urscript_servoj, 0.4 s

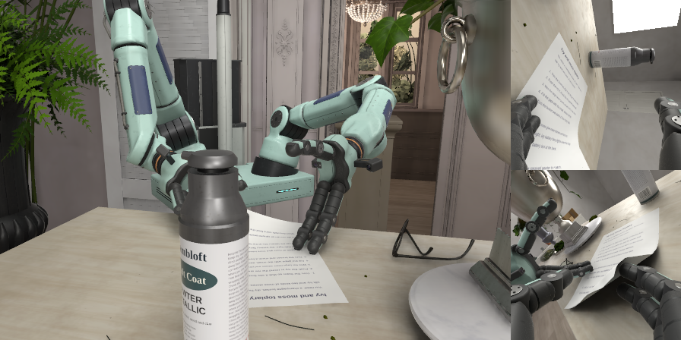R joints 10 20 -22 137 -30 -69 159, 625 -335 67, 94 25 -24, 2 -72 -69, 61, tips 0 -43 177, 15 41 178, -15 41 178. L joints 0 70 44 70 16 14 90, 781 -266 101, 38 -88 -27, 10 -25 96, 152, tips 0 92 177, 15 -90 178, -15 -91 177. Torso joints 427. Camera 1300 -670 294, -84 50 -22, 51 86 0
servoj([0.1766, 0.3492, -0.3753, 2.3833, -0.5203, -1.2038, 2.7711]) # right
rq_move(153) # right
set_thumb([0.000, -0.043, 0.177]) # right
set_index([0.015, 0.041, 0.178]) # right
set_middle([-0.015, 0.041, 0.178]) # right
servoj([0.0085, 1.2135, 0.7764, 1.2209, 0.2848, 0.2357, 1.5757]) # left
rq_move(0) # left
set_thumb([0.000, 0.092, 0.177]) # left
set_index([0.015, -0.090, 0.178]) # left
set_middle([-0.015, -0.091, 0.177]) # left
set_torso([0.427])

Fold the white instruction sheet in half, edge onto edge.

servoj([0.1702, 0.3614, -0.3666, 2.4107, -0.4238, -1.2500, 2.7178]) # right
rq_move(168) # right
set_thumb([0.000, -0.039, 0.176]) # right
set_index([0.015, 0.037, 0.178]) # right
set_middle([-0.015, 0.039, 0.178]) # right
servoj([0.0124, 1.2205, 0.7832, 1.2199, 0.2831, 0.2322, 1.5697]) # left
set_index([0.015, -0.093, 0.178]) # left
set_middle([-0.015, -0.095, 0.176]) # left
